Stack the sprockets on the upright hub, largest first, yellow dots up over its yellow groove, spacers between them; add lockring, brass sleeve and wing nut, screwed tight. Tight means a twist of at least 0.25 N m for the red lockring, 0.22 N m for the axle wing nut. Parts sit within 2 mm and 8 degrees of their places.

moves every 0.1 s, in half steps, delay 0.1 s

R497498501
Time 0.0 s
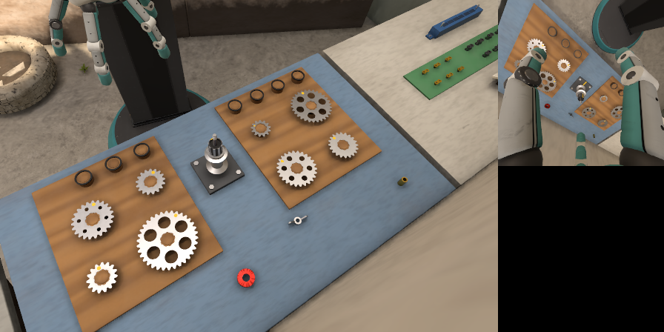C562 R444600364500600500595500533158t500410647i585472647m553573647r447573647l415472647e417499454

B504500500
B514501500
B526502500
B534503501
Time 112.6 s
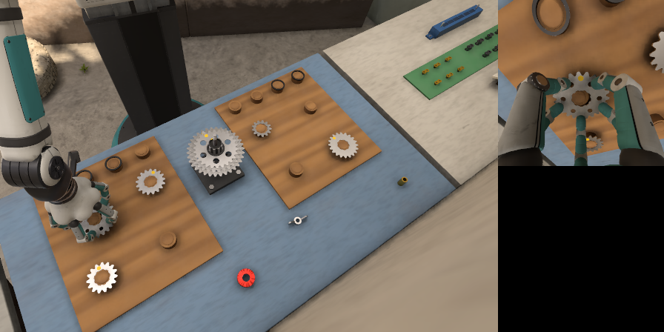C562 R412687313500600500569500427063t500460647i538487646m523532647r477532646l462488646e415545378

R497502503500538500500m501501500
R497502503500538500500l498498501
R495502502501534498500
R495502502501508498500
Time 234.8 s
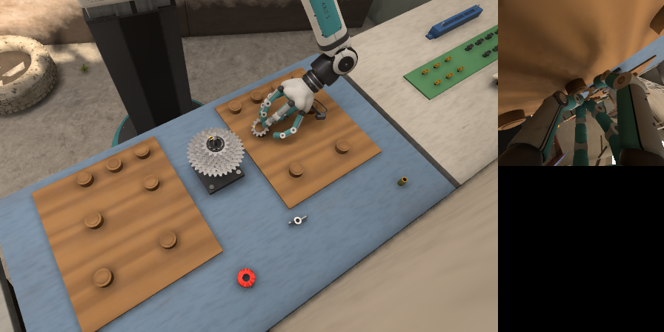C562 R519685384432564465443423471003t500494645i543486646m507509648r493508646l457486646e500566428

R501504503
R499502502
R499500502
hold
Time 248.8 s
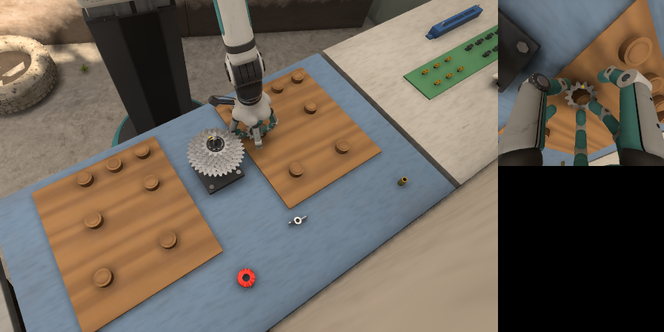C562 R510687380516598508588482544042t500461647i551483647m512518646r484522647l449484647e470533406

hold
R497500501
Rm501501500
R499500502
hold
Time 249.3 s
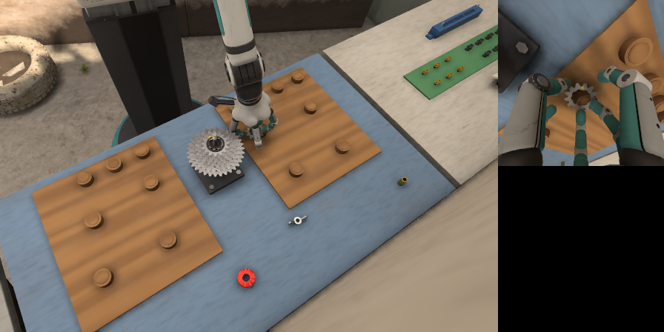C562 R510687380516598508588482544043t500461647i551483647m514519647r484522647l449484647e470534406

R501500503r501500499
R503498503
R504498506
R506498506m501500501
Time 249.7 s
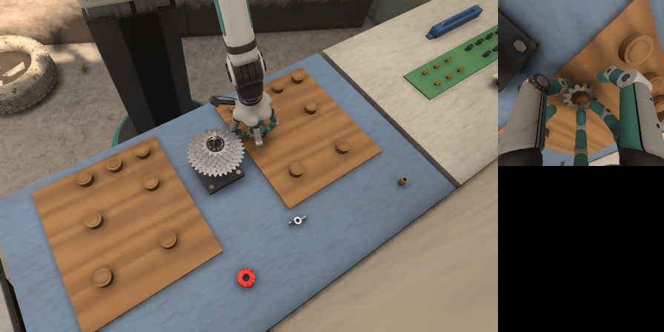C562 R511688380516598508588482544043t500461647i551483647m514520647r485521646l449484647e470534406

R506498506r499500501
R507498505
Rm501501501
Rm500502501
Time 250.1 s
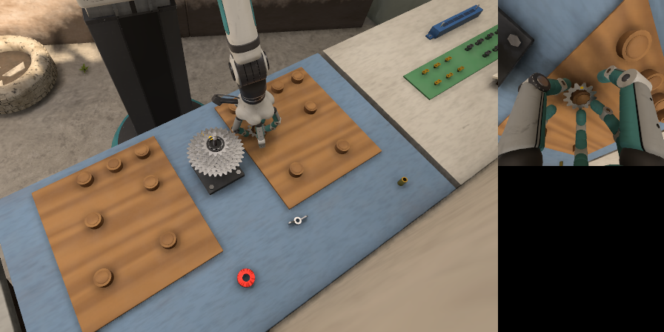C562 R513688381516598508588482544044t500461647i551483647m515519647r484521647l449484647e471534407

hold
Rm499503501
Rm499503500
hold
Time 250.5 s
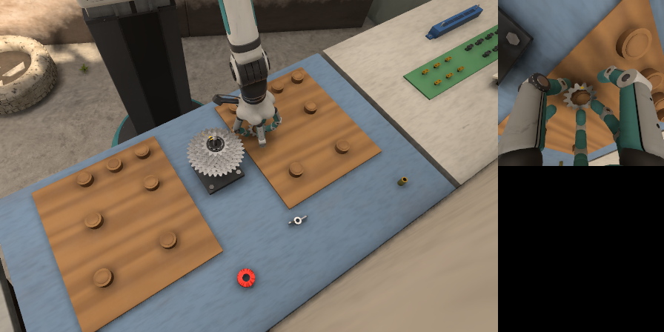C562 R513688381516598508588482544044t500461647i551483647m515520648r484522647l449484647e471534407

Rm500501499
Rm501499499
Rm502497499
Rm501498500
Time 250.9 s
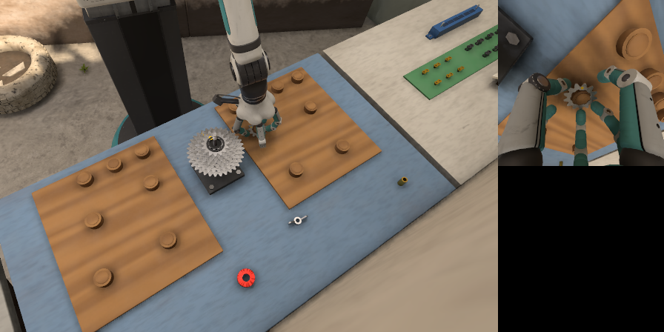C562 R513688381516598508588482544044t500461647i551483647m514521647r484521647l449484647e471534407

hold
Rm499500501
Rm499500502
Rm498500502
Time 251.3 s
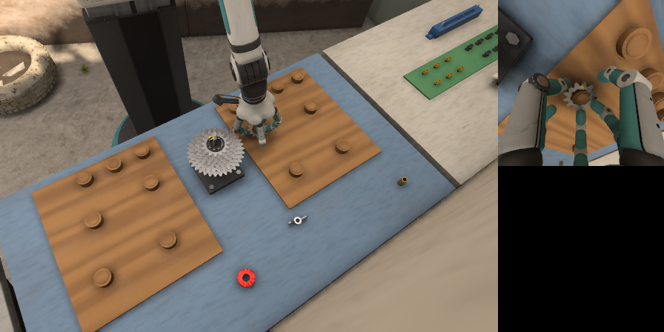C562 R513688381516598508588482544044t500461647i551483647m515520647r484521647l449484647e471534407

hold
Rm498501500
R499500502m499501498
R503500503m501503498r501500499
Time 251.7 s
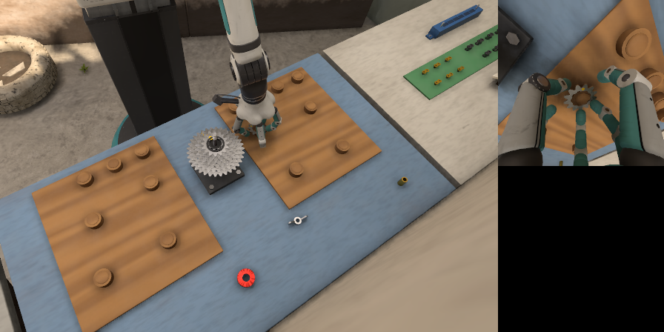C562 R513687381516598508588482544043t500461647i551483647m514520649r484521647l449484647e471534407

R507498505m504504499
R507498505m502501500
R505498504m500499500
R503498503m499498500r499500501
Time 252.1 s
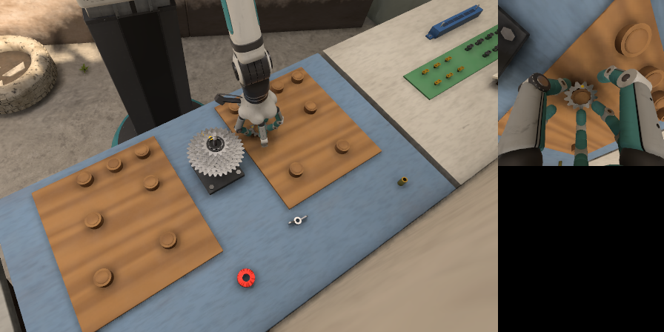C562 R515688382516598508588482544045t500461647i551483647m516522647r485521646l449484647e472534407

R503498503
hold
R499496502
R496488501m500500501
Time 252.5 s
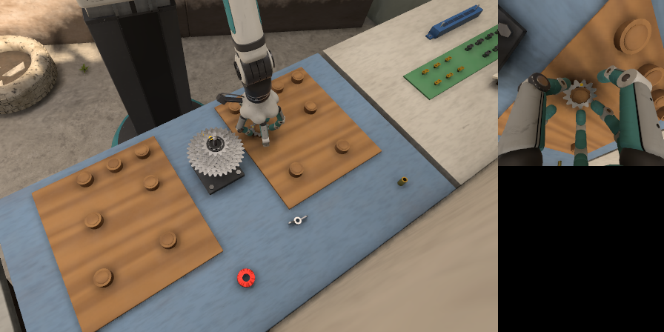C562 R515688382515598508588483544045t500460647i551483647m515520647r484521647l449484647e472534408

R496482501499502504500t500502500
R497482501494508511500t500501500
R501486504491514518500m500501500
R501486504490516522500t500499500
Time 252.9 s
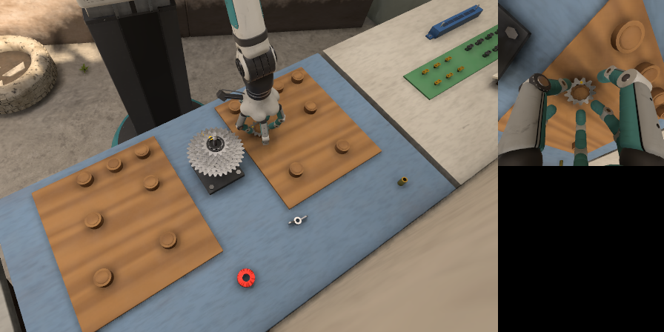C562 R515685382512599506590486542044t500462647i551483647m515520647r484521647l449484647e472532410

R499488502491514518500m501501499
R498492499
R497496501499504504500
hold
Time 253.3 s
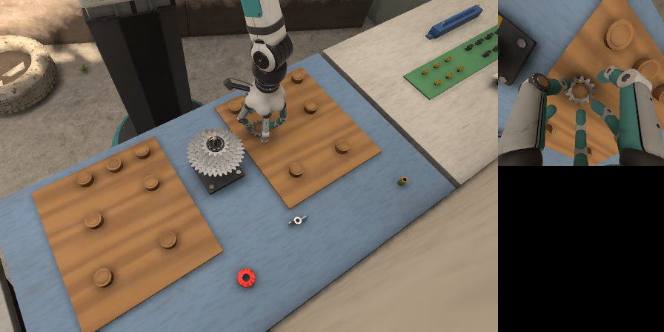C562 R515683382501600500594499534045t500461647i551483647m515521647r484521647l449484647e475532413

hold
hold
Rt500497500i489504500m509513500r491513500l511503500
Rt500494500i492502500m511515500r489515500l508502500
